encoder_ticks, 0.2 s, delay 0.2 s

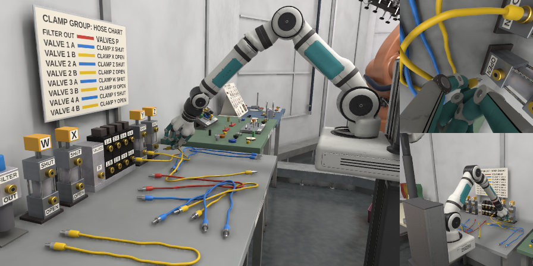R joints -7 37 99 146 -15 -102, 744 47 63, 53 -8 -84, 63 -63 46, 14, tips 0 -9 147, -20 7 93, 16 21 146, -6 8 147, 12 4 124. Torso joints 670. Base. Camera 123 1132 393, 40 -89 -22, -91 -42 1
1968,2464,3174,3711,1873,889,14,0,-9,147,-20,7,93,16,21,146,-6,8,147,12,4,124,670,0,0,2048

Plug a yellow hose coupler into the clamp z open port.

1971,2464,3182,3679,1901,888,0,0,-6,145,-20,7,94,16,21,146,-3,4,145,13,4,124,670,0,0,2048
